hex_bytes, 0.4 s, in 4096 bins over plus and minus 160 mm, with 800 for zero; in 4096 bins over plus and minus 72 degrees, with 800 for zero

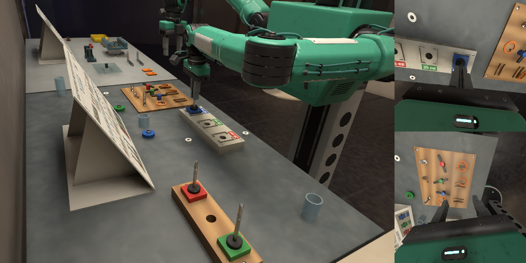R -85 268 1181, 0 100 0, 71 0 70, 60. L 17 360 936, 2 100 6, -47 -5 88, 7. Base. Camera 453, 3 48 88, 100 -7 0

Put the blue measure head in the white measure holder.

8008008008008008007427C383881D831831803FFF802802801
